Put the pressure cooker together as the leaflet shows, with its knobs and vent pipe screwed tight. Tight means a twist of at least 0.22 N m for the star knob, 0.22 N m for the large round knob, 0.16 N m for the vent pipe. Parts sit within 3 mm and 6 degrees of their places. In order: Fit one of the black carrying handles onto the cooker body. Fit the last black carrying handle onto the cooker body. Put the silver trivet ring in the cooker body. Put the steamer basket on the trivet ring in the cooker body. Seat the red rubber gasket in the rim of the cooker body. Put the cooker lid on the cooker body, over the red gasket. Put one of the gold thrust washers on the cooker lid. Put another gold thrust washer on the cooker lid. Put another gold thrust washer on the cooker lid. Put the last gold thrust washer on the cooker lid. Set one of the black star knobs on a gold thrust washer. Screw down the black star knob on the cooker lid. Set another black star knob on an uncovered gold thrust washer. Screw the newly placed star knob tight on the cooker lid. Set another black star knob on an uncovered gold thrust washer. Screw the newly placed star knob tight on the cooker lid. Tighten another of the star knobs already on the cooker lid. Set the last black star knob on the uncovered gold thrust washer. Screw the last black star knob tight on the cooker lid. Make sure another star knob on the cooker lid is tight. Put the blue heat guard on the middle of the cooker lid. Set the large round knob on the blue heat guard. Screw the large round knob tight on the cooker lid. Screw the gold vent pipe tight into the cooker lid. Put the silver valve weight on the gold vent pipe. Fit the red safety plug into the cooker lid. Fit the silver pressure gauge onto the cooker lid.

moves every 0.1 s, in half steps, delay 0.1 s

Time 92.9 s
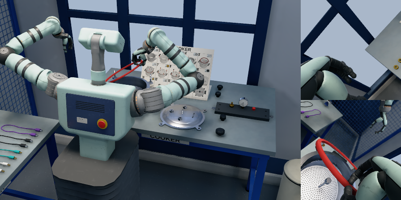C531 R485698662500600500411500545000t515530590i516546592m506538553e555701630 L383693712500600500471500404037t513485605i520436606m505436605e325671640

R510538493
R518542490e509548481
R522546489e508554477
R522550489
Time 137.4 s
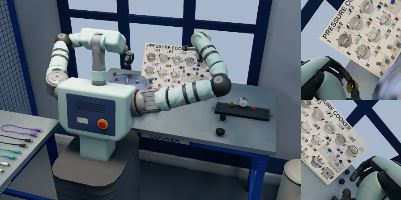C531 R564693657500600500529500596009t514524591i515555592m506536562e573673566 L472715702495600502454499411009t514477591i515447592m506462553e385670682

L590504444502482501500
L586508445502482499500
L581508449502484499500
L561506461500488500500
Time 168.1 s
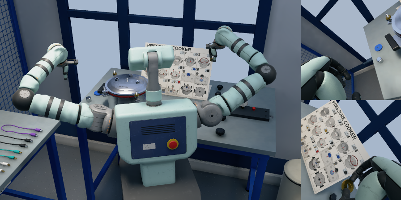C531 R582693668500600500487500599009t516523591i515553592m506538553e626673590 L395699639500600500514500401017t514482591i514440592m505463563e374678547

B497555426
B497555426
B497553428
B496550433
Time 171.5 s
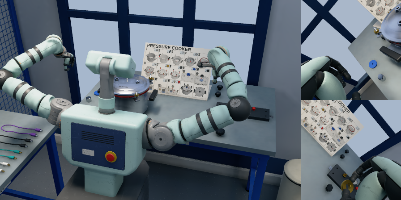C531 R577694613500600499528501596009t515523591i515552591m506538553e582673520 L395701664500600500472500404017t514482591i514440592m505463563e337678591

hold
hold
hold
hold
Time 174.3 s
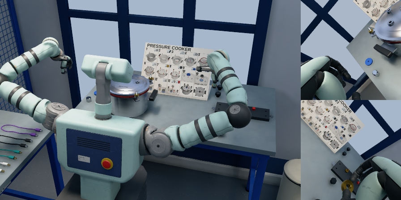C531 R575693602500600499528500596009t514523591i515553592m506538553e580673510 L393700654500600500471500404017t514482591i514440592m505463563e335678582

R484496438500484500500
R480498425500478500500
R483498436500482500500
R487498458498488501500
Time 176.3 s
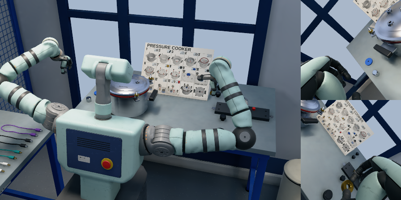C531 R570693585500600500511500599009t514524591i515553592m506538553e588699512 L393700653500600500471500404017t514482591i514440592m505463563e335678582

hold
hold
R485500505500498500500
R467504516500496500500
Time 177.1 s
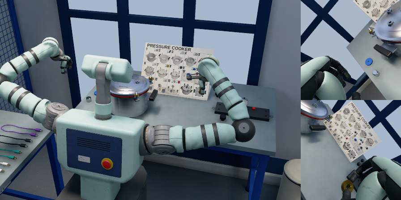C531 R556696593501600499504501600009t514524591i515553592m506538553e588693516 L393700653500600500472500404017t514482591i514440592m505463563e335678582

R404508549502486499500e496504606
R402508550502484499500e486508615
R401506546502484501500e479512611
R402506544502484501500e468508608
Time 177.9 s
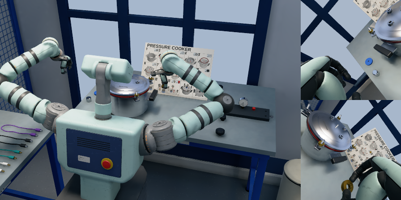C531 R514700614504600499482501598009t514524591i515553592m506538553e577691560 L393700653500600500471500404017t514482591i514440592m505463563e335678582

R404516543504486501500e434516580
R404518543504484501500e431524575
R406522543502484499500e425528570
R406524543502484499500e421532563
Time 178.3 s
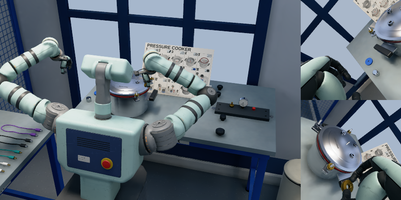C531 R493704624505600501471501596009t514524591i515553592m506538553e563693577 L393700653500600500471500404017t514482591i514440592m505463563e335678582

R406526541502484501500
R408524540502484501500
R408524542504486499500
R406522543504486501500e408532536
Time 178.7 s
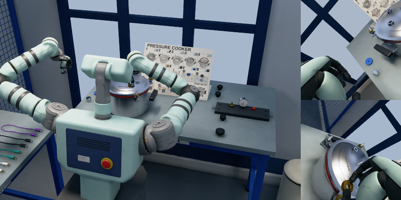C531 R473710634506600501460502592009t514524591i515553592m506538553e545698589 L393700653500600500471500404017t514482591i514440592m505463563e335678581

R406520543504486501500e406532528
R409518544502486501500t501506497e406524522
R410516541502486501500
R416516540504486501500
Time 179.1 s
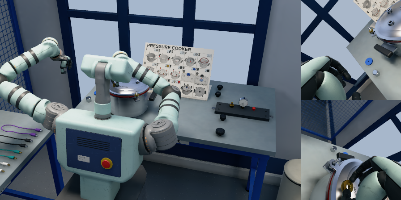C531 R452715645506600502451502587009t514524591i515553592m506538553e525702596 L393700653500600500472500404017t514482591i514440592m505463563e335678581

R436510530504490501500
R459506516504494501500
R481500506502496501500
R496498499
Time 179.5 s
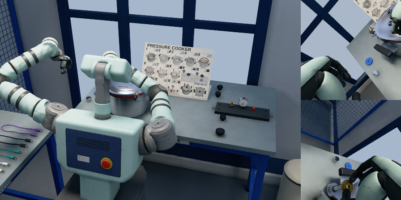C531 R440718651507600504445501584009t514524591i515553592m506538553e510702597 L393700653500600500471500404017t514482591i514440592m505463563e335678582

hold
hold
hold
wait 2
R503496497
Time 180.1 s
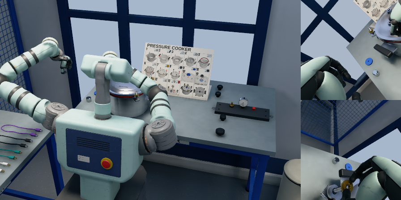C531 R439718651506600504445500584009t514524591i515553592m506538553e509703597 L393700653500600500471500404017t514482591i514440592m505463563e335678582

hold
hold
hold
R501496498496500501500
R501494498492500500500
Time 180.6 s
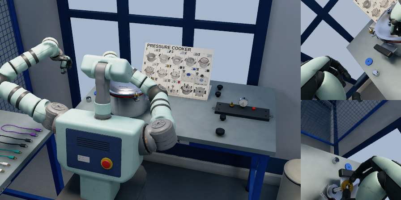C531 R440718651506600504445500584009t514524591i515553592m506538553e510703597 L393700653500600500471500404017t514482591i514440592m505463563e335678582

R503494497487500500500
R501494498484500501500
R501494498486500502500
R501494496490500501500
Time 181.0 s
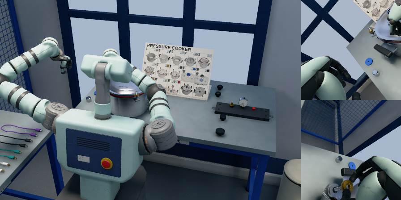C531 R440717651506600494445508583009t514524591i515553592m506538553e507700597 L393700653500600500471500404017t514482591i514440592m505463563e335678582

R503494497494500502500
hold
hold
hold
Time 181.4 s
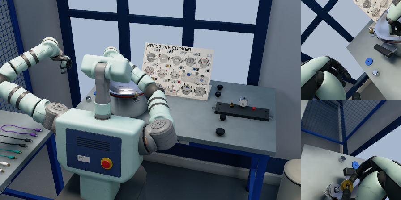C531 R440717651505599489445512583009t514524591i515553592m506538553e506699597 L393700653500600500471500404017t514482591i514440592m505463563e335678582

R501500496
R501504498
R502506499
R502508499
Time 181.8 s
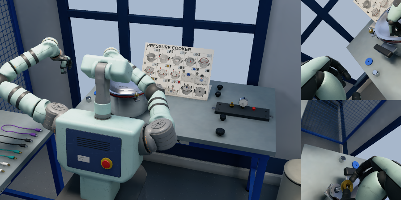C531 R440718651505599489445512583009t514524591i515553592m506538553e506700597 L393700653500600500471500404017t514482591i514440592m505463563e335678582

R501508498
R503508495
R503508495
R501508498
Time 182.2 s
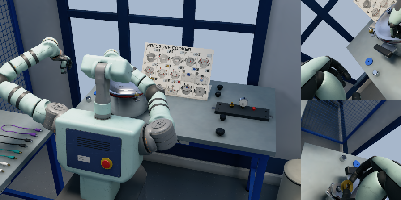C531 R440721651505599489445512583009t514524591i515553592m506538553e506702597 L393700653500600500471500404017t514482591i514440592m505463563e335678582

R501508498
R503508497
R503508497
R503508497
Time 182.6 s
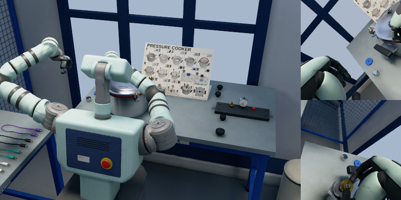C531 R440723651505599489445512583009t515524591i515553592m506538553e507703597 L393700653500600500471500404017t514482591i514440592m505463563e335678582

R503508497
R503508497
R503508497
R501508498
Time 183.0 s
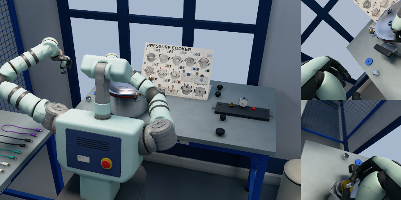C531 R440726651505599489445512583009t515524591i515553592m506538553e507705597 L393700653500600500471500404017t514482591i514440592m505463563e335678582

R501508498
R503504497
R501496498
R501496498
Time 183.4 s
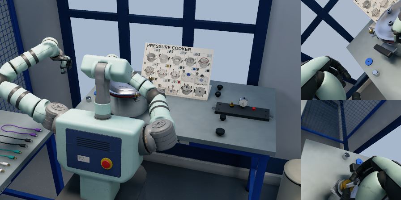C531 R440727651505599489445512583009t515524591i515553592m506538553e507706597 L393700653500600500471500404017t514482591i514440592m505463563e335678582

hold
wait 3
Rt500505498
R503496495500498500500t500502499i501497499
R503494495500494500500t500499500i500501500
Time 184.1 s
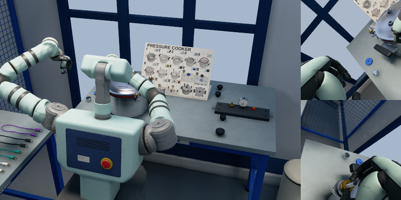C531 R440727651505599489445512583009t515524591i515553592m506538553e507706597 L393700653500600500471500404017t514482591i514440592m505463563e335678582

hold
R501496498t500498500i500502500
Rt500497500i500502500
Rt499495500i499506500m500500502
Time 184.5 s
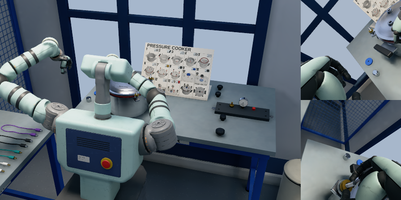C531 R440727651505599489443512581011t515522591i515554592m506538553e507706597 L393700653500600500471500404017t514482591i514440592m505463563e335678582

Rt499497500m500500505
Rm500498506
R501494498m500499506
R501480496m499500505
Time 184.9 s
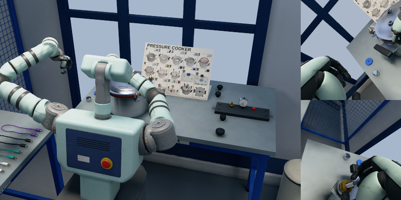C531 R440727651505599489443512581017t514519591i514560592m506536558e507706597 L393700653500600500471500404017t514482591i514440592m505463563e335678582

R505464494t500498500i500502499
R523454493500504500500t499493500i499508499
R546452493500508500500t498492500i499508499m500500501
R574460488502512499500t499494500i499506500
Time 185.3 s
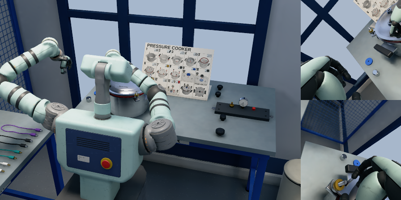C531 R443719651505599489444512582024t513514591i513565591m505537562e508702597 L393700653500600500471500404017t514482591i514440592m505463563e335678582

R600470485502516499500
R610478484501518502500
R612480483501518502500
R612486483502518499500
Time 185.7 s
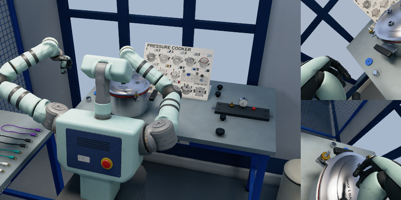C531 R464714648502600491455509589030t513510591i513569591m505537562e526701596 L393700653500600500471500404017t514482591i514440592m505463563e335678582

R610494484501520498500e582510473
R610502484500520500500e578516468
R610508484500520500500e576516463
R612512483500518500500e573518457
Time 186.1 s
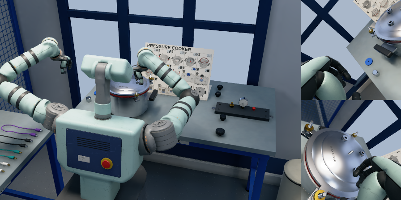C531 R488713645501600493468507595030t513510591i513569591m505537562e545704590 L393700653500600500471500404017t514482591i514440592m505463563e335678581

R612516483500518500500e570522454
R610520484500520500500e565524451
R608524484501518498500e560526449
R608526484501518498500e553526447
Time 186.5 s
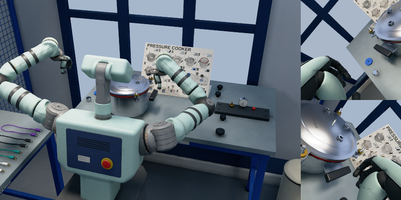C531 R512718642500600494482506598030t513510591i513569591m505537562e562708579 L393700653500600500471500404017t514482591i514440592m505463563e335678581

R608528484502520499500e548526444
R606530485502520499500e542528444
R604532484502518499500e536528445
R604536484501518498500e532528447
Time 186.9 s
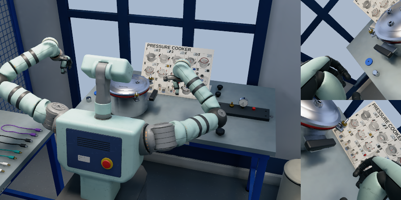C531 R535725639499600495496505600030t513510591i513569591m505537562e573714566 L393700653500600500471500404017t514482591i514440592m505463563e335677581

R602536486501520498500
R602534486502520499500
R604532484502520499500
R606528483501520498500
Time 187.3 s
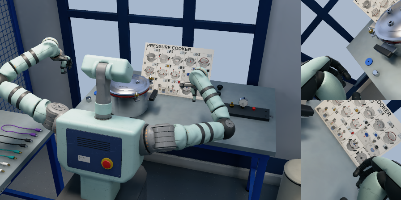C531 R558733637499600497511504599030t513510591i513569591m505537562e580719553 L393700653500600500471500404017t514482591i514440592m505463563e335678581

R606526485501518498500e510518464
R606522485503518497500
R604520486503518497500
R604516484502518499500
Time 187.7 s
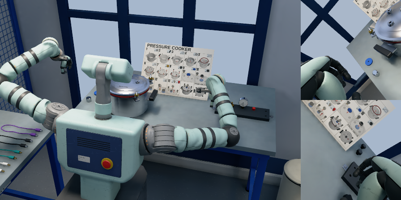C531 R582739634499600498525502597030t513510591i513569591m505537562e583722544 L393700653500600500471500404017t514482591i514440592m505463563e335678581

R598512485502518499500
R574510488501514498500
R546504493501508498500
R522500496501504498500
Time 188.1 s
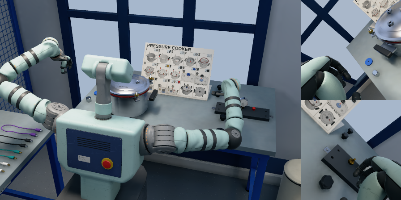C531 R601742631499600499536501593030t513510591i513569591m505537562e584722540 L393700653500600500471500404017t514482591i514440592m505463563e335678581

hold
hold
R498496499
hold
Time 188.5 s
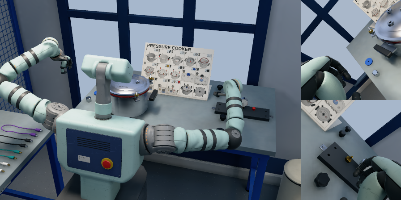C531 R603742631500600500537500593030t513510591i513569591m505537562e584722540 L393700653500600500471500404017t514482591i514440592m505463563e335678581

hold
R498496499
R496496501
hold
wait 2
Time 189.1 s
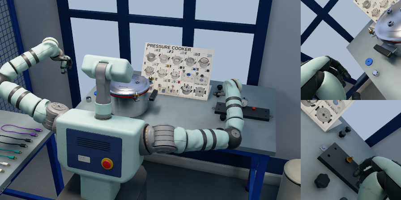C531 R603742631500600500537500593030t513510591i513569591m505537562e584722541 L393700653500600500471500404017t514482591i514440592m505463563e335678581

B500498502
B502491508
B505482517
B507473526
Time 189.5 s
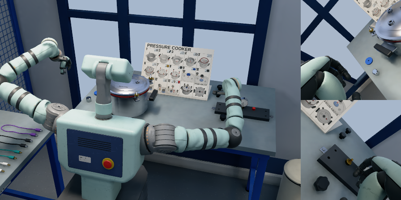C531 R602741634501600500535500594030t513510591i513569591m505537562e586722542 L392700652501600500473501404017t514482591i514440592m505463563e336678580

B509464533
B511455541
B513449547
B515444553
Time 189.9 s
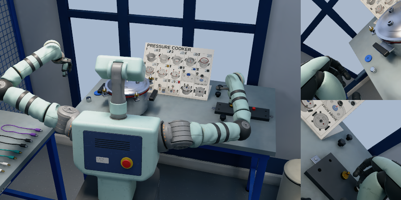C531 R606742650500600500524500597030t513510591i513569591m505537562e598722555 L396700645500600500484500401017t514482591i514440592m505463563e346678568

B517440557
B518436559
B518435560
B518435561
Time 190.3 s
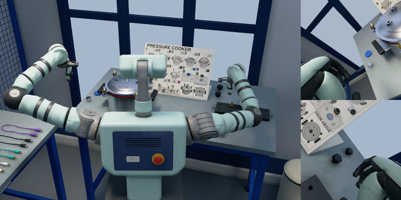C531 R609742676500600500507500600030t513510591i513569591m505537562e616722580 L402700634500600500502500400017t514482591i514440592m505463563e365678550

B517437560
B516440556
B515444552
B514449548
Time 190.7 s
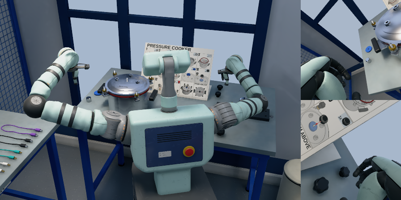C531 R606742702500600500489500599030t513510591i513569591m505537562e631722609 L411699624500600500519500402017t514482591i514440592m505463563e389678534

B512456541
B509464534
B507473526
B505481517
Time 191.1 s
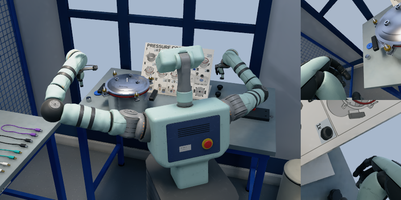C531 R602743719500600499477501597030t513510591i513569591m505537562e637722632 L417699618500600500531500405017t514482591i514440592m505463563e408678526

B502491508
hold
hold
hold
